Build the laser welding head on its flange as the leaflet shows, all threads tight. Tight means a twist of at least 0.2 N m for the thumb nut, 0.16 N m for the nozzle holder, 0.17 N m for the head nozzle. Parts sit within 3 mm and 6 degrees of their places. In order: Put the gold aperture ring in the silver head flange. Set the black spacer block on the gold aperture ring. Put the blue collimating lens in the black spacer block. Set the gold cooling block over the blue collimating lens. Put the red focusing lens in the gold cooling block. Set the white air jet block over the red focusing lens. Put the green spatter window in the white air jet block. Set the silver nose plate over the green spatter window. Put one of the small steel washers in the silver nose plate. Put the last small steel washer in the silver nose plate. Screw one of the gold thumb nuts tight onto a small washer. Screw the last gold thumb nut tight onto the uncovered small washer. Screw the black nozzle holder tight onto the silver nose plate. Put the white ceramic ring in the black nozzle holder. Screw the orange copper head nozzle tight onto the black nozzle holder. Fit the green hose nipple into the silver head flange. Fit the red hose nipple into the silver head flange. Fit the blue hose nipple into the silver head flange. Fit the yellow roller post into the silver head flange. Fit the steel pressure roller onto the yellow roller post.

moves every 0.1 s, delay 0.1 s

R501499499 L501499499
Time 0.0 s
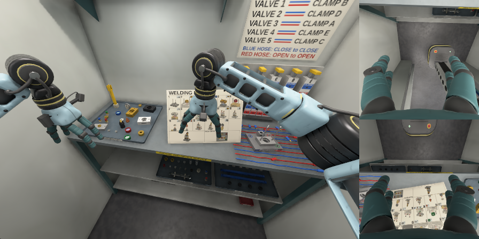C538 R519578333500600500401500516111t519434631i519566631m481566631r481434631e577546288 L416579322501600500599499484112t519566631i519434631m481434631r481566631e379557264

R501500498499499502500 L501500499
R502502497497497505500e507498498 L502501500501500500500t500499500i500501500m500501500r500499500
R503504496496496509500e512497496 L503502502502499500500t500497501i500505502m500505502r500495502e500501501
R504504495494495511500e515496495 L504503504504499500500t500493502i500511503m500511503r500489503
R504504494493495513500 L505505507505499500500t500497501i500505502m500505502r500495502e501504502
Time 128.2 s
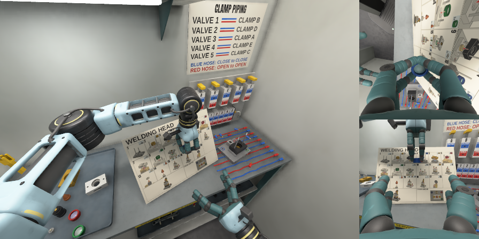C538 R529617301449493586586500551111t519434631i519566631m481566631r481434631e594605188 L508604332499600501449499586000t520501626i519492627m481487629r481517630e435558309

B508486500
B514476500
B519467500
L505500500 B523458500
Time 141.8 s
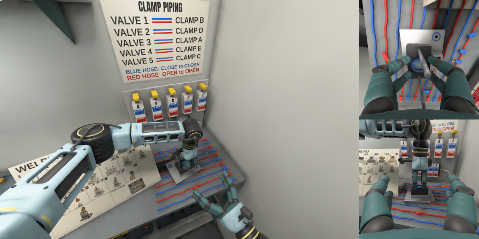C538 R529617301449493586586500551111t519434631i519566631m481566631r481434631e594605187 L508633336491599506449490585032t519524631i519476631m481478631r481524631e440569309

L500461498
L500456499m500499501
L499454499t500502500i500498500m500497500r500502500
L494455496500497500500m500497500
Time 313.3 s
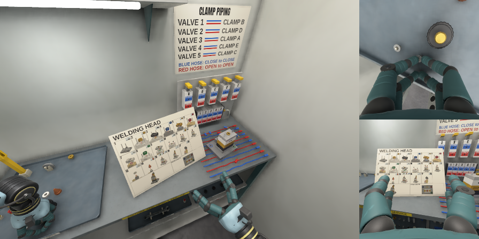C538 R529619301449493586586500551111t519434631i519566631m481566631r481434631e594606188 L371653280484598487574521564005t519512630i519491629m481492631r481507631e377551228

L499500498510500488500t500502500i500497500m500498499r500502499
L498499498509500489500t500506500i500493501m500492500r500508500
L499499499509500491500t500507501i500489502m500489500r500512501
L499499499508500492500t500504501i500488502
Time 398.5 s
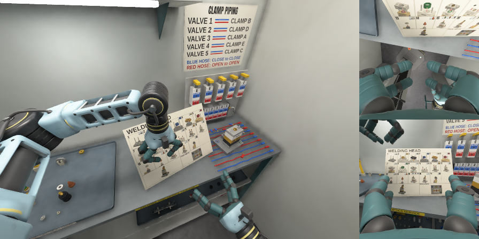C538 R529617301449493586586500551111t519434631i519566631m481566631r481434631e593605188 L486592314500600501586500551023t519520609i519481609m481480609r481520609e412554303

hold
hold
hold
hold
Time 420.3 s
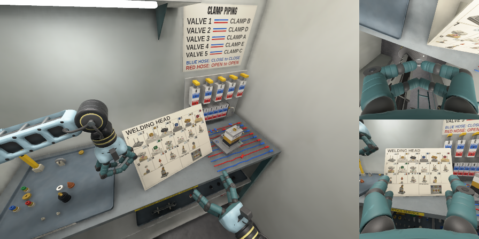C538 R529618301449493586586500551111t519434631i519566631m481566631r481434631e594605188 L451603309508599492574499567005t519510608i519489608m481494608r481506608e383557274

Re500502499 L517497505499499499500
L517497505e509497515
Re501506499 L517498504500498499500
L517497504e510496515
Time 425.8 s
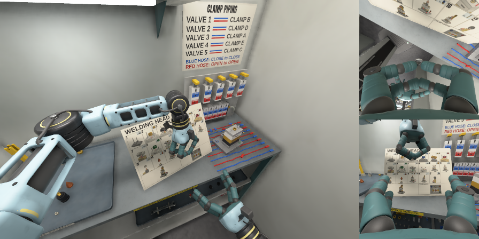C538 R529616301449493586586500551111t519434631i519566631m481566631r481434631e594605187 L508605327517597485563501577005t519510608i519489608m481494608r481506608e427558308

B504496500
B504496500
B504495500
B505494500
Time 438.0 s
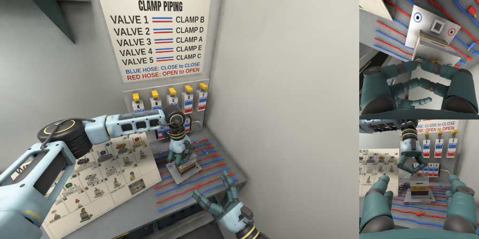C538 R529616301449493586586500551111t519434631i519566631m481566631r481434631e593605187 L505620328516598487563500577005t519510608i519489608m481494608r481506608e425564307

hold
Li500503498m500504497r500496497
Lt500499499i500501499m500501499r500499499
Lt500501500i500499500m500499500r500501500
Lt500503500i500496500m500497500r500503500
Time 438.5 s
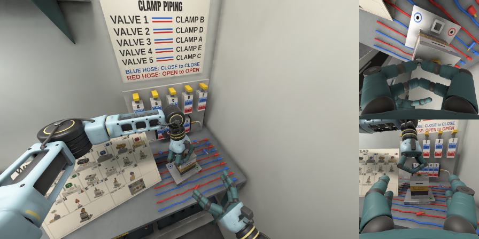C538 R529616301449493586586500551111t519434631i519566631m481566631r481434631e593605187 L505620328516598487563500577005t519510608i519489608m481494608r481506608e425564307

Lt500504500m500497500r500503500
Lt500502500i500499500m500494500r500506500
hold
Lt500500501i500500501
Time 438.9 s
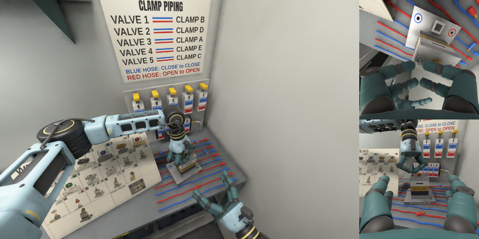C538 R529616301449493586586500551111t519434631i519566631m481566631r481434631e594605187 L505620328516598487563500577011t519513608i519487608m481488608r481512609e425564307

Lt500504501i500496501m500494501r500506501
hold
Lr500504500
Li500498500m500498500
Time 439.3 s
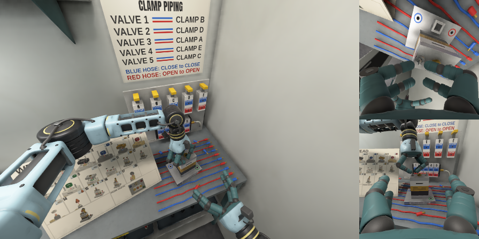C538 R529616301449493586586500551111t519434631i519566631m481566631r481434631e594605187 L505620328516598487563500577018t519517609i519483609m481483609r481517609e425564307

L500499499t500502500i500498500m500498500r500502500
L500498499r500502500
L500497499
hold
hold
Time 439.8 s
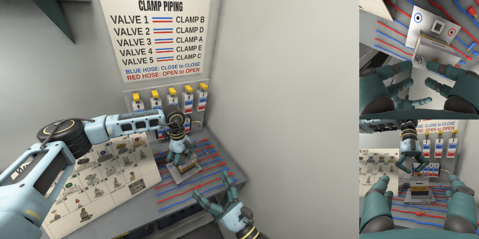C538 R529616301449493586586500551111t519434631i519566631m481566631r481434631e594605187 L505620328516598487563500577021t519519609i519481609m481481609r481519609e425564307

L500499499
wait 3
L500495500
L500491500
L500484499
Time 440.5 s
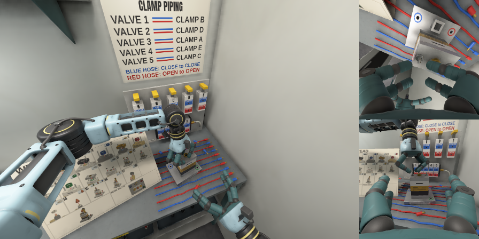C538 R529616301449493586586500551111t519434631i519566631m481566631r481434631e594605187 L505618328516598487563500577022t519519609i519481609m481481609r481519609e425564307

L499478498
L498471497500499500500
L496467495500497501500
L492469492501492503500
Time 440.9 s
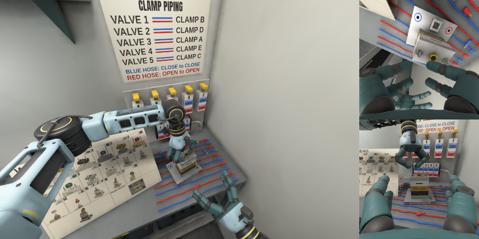C538 R529616301449493586586500551111t519434631i519566631m481566631r481434631e594605187 L505612328517598487563500578022t519519609i519481609m481481609r481519609e424561307

L486473488502488505500
L482477485503484506500
L479478483503482507500
L478479481503481507500
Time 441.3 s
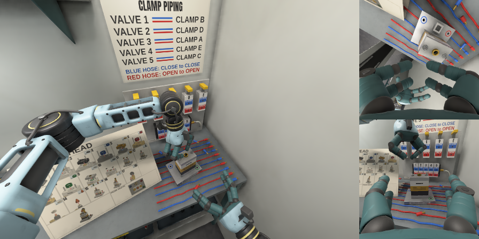C538 R529616301449493586586500551111t519434631i519566631m481566631r481434631e594605187 L501604325513599491552500585022t519519609i519481609m481481609r481519609e420556306

L477479481503481508500
L477480481503481508500
L478481482503482508500
L480483483502484507500
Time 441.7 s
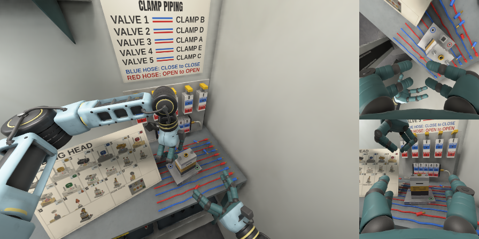C538 R529616301449493586586500551111t519434631i519566631m481566631r481434631e594605187 L494597320507600497534500594022t519519609i519481609m481481609r481519609e415552304

L483485485502486506500
L487488488501489504500
L490491491501492503500
hold
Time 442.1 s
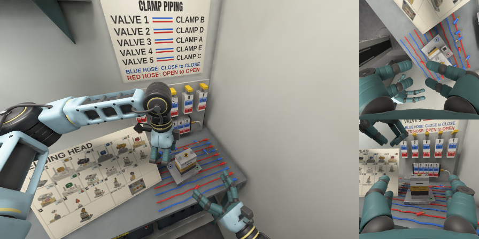C538 R529616301449493586586500551111t519434631i519566631m481566631r481434631e594605188 L488593315501600500518499598022t519519609i519481609m481481609r481519609e413549303

hold
L499498498500499501500
hold
hold
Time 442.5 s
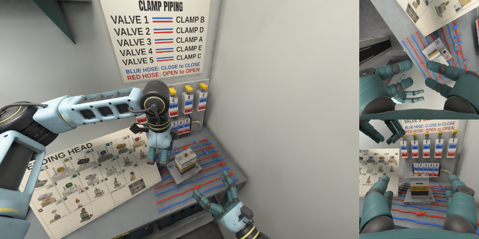C538 R529616301449493586586500551111t519434631i519566631m481566631r481434631e594605188 L488592315500600501516499599022t519519609i519481609m481481609r481519609e413549302

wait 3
Lt500502503i500498503m500498503r500502503
Lt500511513i500488513m500488513r500511513
Lt500527520i500471521m500471521r500528521
Lt500537518i500460519m500460519r500540519
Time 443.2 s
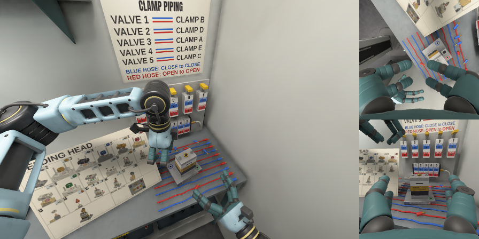C538 R529616301449493586586500551111t519434631i519566631m481566631r481434631e594605187 L488592315500600501516500599034t519526618i519475617m481475617r481525617e413549302

Lt500535509i500465510m500465510r500535510
Lt500521502i500480503m500480503r500520503
Lt500509499i500489499m500489499r500511499
hold
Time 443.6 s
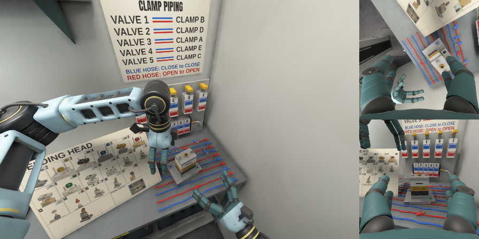C538 R529616301449493586586500551111t519434631i519566631m481566631r481434631e594605187 L488592315500600501516500599111t518565631i519438632m481438632r481562632e413549302

Lt500501500
B499502500
B495508500
B488517500
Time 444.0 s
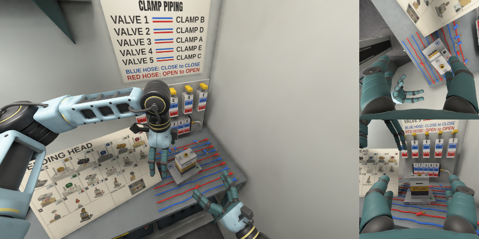C538 R529616301449493586586500551111t519434631i519566631m481566631r481434631e592605187 L487592315500600500516500599112t518566631i519434631m481434631r481566631e411549302

B482527500
B476535500
B472542499
B468548499
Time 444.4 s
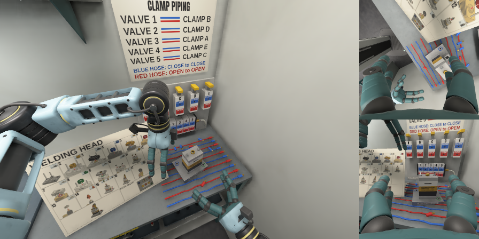C538 R528616300449493586586500551111t519434631i519566631m481566631r481434631e590605186 L487592314500600501516499599112t518566631i519434631m481434631r481566631e409549301

B465552500
B462555500
B461557500
B462557499
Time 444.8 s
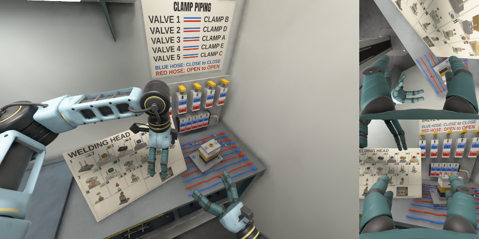C538 R529616301449493586586500551111t519434631i519566631m481566631r481434631e590605185 L488592314500600500516500599112t518566631i519434631m481434631r481566631e409549301

B463555499
B465551500
B469546500
B473540500
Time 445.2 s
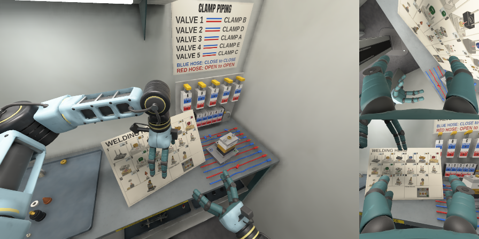C538 R529616301449493586586500551111t519434631i519566631m481566631r481434631e592605187 L488592315500600501516499599112t518566631i519434631m481434631r481566631e411549302

B478533500
B483525500
B490516500
B496507500
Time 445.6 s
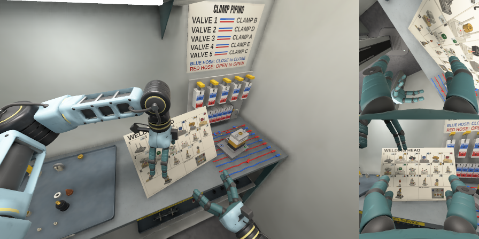C538 R530616301449493586586500551111t519434631i519566631m481566631r481434631e595605188 L488592315500600501516499599112t518566631i519434631m481434631r481566631e414549303

hold
hold
hold
hold
